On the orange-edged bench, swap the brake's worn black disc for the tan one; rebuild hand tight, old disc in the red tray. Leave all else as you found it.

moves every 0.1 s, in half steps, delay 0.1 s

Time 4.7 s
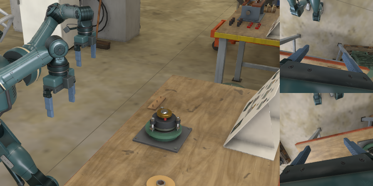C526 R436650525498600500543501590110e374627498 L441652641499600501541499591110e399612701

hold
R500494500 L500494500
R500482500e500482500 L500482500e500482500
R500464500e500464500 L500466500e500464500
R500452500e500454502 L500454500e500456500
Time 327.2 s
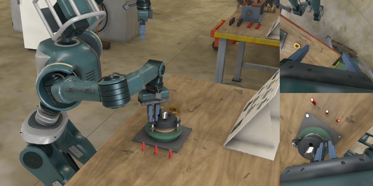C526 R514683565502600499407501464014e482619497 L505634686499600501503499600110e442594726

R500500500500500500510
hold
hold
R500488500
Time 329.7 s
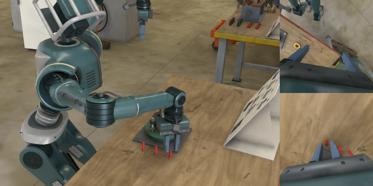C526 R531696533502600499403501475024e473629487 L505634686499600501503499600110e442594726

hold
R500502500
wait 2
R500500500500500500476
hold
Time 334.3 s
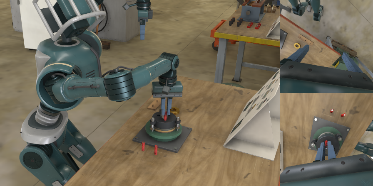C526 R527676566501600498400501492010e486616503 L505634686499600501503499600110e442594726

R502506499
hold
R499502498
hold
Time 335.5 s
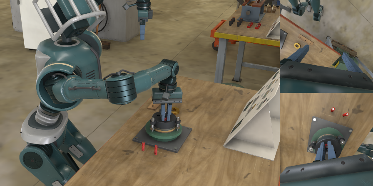C526 R527683566501600498400501492010e487619503 L505634686499600501503499600110e442594726

R500502500
hold
hold
R500502500500500500515
R500502500500500500514
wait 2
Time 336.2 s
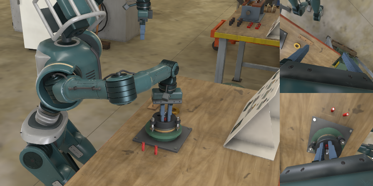C526 R527683565501600498400501492023e487619503 L505634686499600501503499600110e442594726

hold
hold
R500490500
R500470500
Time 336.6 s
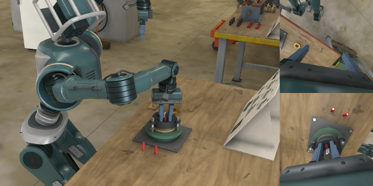C526 R527683565501600498400501492024e487619503 L505634686499600501503499600110e442594726

R499456498500492500500e490476501
R496456498500480500500
R489468491500456500500
R479486479500428500500
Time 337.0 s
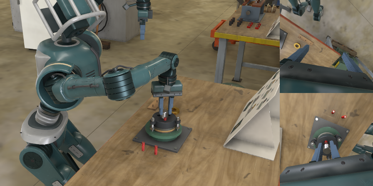C526 R526674565502600498403501474024e485615502 L505634686499600501503499600110e442594726

R464506465500410500500
R449524454500402500500
R442538447500398500500
R438546442500400500500e440538441
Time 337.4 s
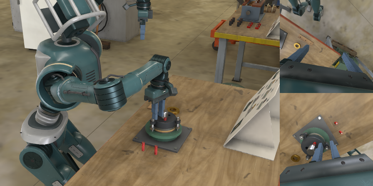C526 R517677557502600500437501422024e479620495 L505634686499600501503499600110e442594726

R447546448500408500500e442534450
R461544462500418500500e458530468
R476540476498430501500e474524480
R487530488498444501500e488518489
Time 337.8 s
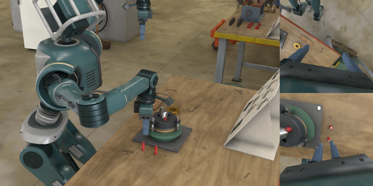C526 R507687547502600501499501400024e468628484 L505634686499600501503499600110e442594726

R495522494500460500500e493510495
R499518496500478500500
R499514498500490500500
R500506500
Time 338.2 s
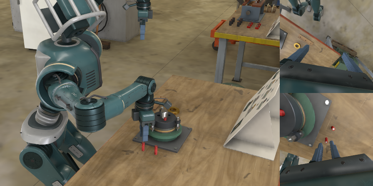C526 R506692545502600502525501403024e466630482 L505634686499600501503499600110e442595726

hold
hold
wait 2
R501514502
R503526503
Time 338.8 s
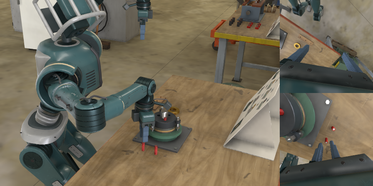C526 R506692545502600502525501403024e466631482 L505634686499600501503499600110e442594726

R504526502
R503518500
R502510499
hold
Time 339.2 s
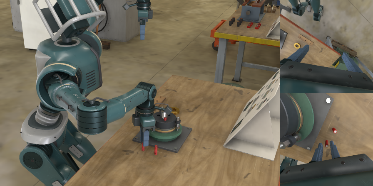C526 R507697545502600502525501403024e467633483 L505634686499600501503499600110e442594726

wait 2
R500498500500500500476
hold
R500500500
hold
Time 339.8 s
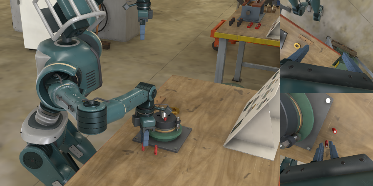C526 R507697545502600502525501403011e467633482 L505634686499600501503499600110e442594726

hold
hold
R500494500
R500480500
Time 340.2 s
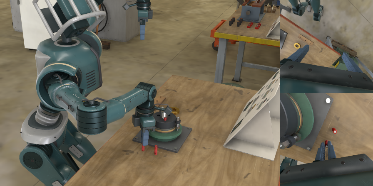C526 R507697545502600502525501403010e467633482 L505634686499600501503499600110e442594726

R500474500
R497478500
R497486500
hold
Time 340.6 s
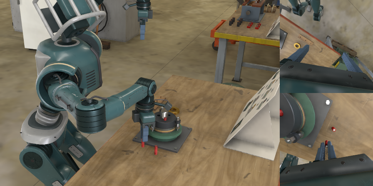C526 R507692545502600502525501403010e466631482 L505634686499600501503499600110e442594726

hold
hold
R503476503500496500500
R506450510500492500500
R517434525500488500500
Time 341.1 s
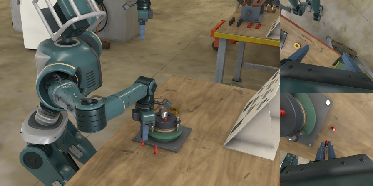C526 R507690546502600502526501403010e466630482 L505634686499600501503499600110e442594726

R529428539498486501500e542456535
R545432554498484501500
R558440566500484500500
R563450572502484499500
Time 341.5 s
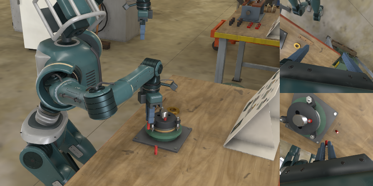C526 R513675554501600501536501407010e475622490 L505634686499600501503499600110e442594726

R563460572502484499500
R559472570500482500500
R551484564500482500500
R537504548502484499500
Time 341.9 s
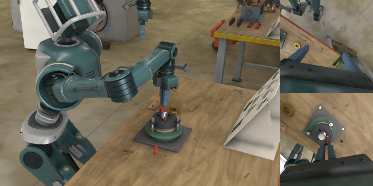C526 R528665571500600502549501413010e491616509 L505634686499600501503499600110e442594726

R521524527502484499500
R511536512
R505538503
R501530502
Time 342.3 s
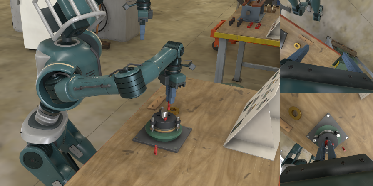C526 R533671577500600502557502418010e494619513 L505634686499600501503499600110e442594726

R500520500e500500500
R500510500e499498498
hold
hold
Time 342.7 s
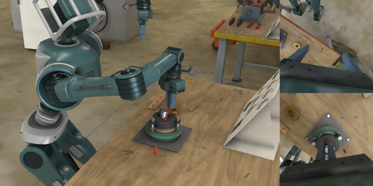C526 R533674577501600502557502418010e494620512 L505634686499600501503499600110e442594726

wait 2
R500502500
R500506497
R500508497
R500506500
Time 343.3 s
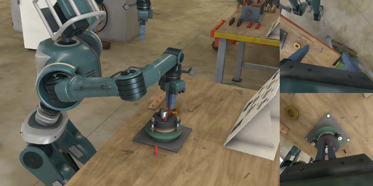C526 R533675577501600502557502418010e494620512 L505634686499600501503499600110e442594726

hold
R499504498
R500506497
R502506499
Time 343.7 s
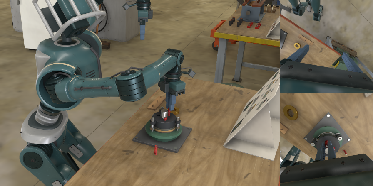C526 R533676577501600502557502418010e494621512 L505634686499600501503499600110e442594726

R501504502
hold
hold
hold
R500512500
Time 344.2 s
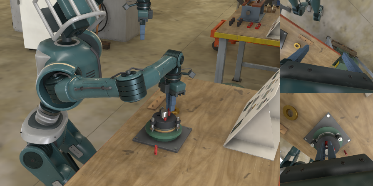C526 R533677577500600502557502418010e495621512 L505634686499600501503499600110e442594726

R499522498
R499524498
R502518499
R500512500
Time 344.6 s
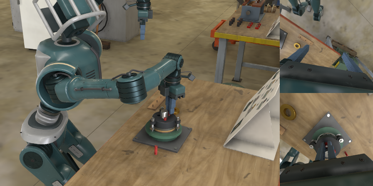C526 R533681577501600502557502418010e495623512 L505634686499600501503499600110e442594726

R500506500
hold
R502504499
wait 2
R500504500499500498514
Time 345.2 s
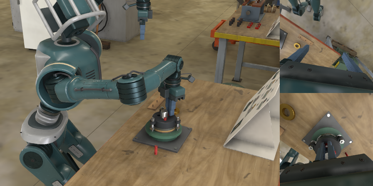C526 R533682577500600502557502418010e495623512 L505634686499600501503499600110e442594726

hold
hold
hold
R500488500
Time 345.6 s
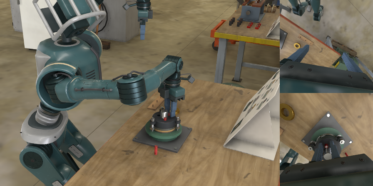C526 R533683577501600502557501418024e495623512 L505634686499600501503499600110e442594726

R501468502
R500456500500490500500
R496456495500472500500
R490466477500446500500
